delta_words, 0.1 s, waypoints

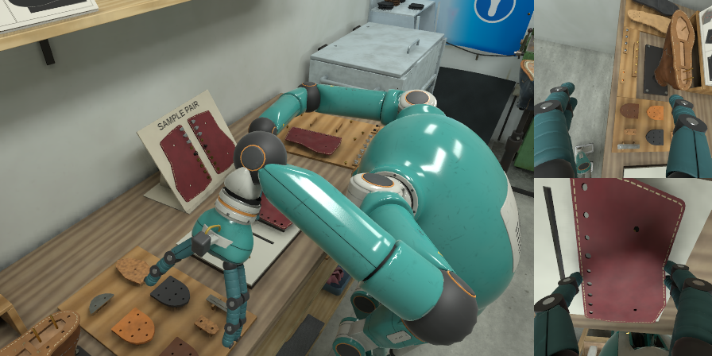R -4 738 907, 3 100 -1, 39 0 92, 113, tips 0 -66 146, 12 62 148, -12 66 148. L -108 482 358, -42 82 -39, -84 -19 51, 126, tips 0 75 145, 12 -74 147, -12 -74 147. Base. Camera 1611, 0 58 81, 100 0 0

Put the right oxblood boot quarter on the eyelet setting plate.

R right 4 down 12 near 2 tipnear 1 tipright 2 close 14t500531502i500481502m500471503 L right 0 tipaway 0 B500500500
